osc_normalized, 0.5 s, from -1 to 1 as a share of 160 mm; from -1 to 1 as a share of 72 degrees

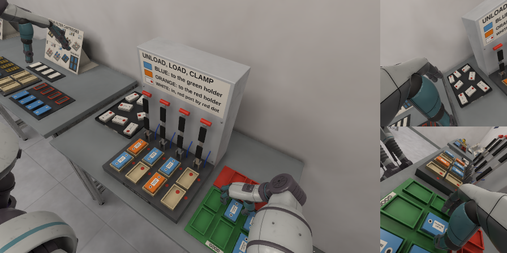R 627 -563 20, 0 0 -100, 2 100 0, 62, tips 21 17 153, 30 99 155, 6 100 154. L 556 270 441, 0 0 -100, -100 0 0, 119, tips 21 14 152, 30 -130 154, 6 -130 154. Base. Camera 224 -557 795, 62 35 -70, 54 -84 6

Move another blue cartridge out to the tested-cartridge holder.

[0.007, 0.652, 0.213, 0.000, 0.000, 0.000, -0.05, 0.000, 0.000, 0.000, 0.000, 0.000, 0.000, 0.000, 0.000, 0.000, 0.000, 0.000, 0.000, 0.000, 0.000, 0.000, -1.00, 0.000, 0.000, 0.000, 0.000, 0.000, 0.000, 0.000, 0.000, 0.000, 0.000, 0.000, 0.000]
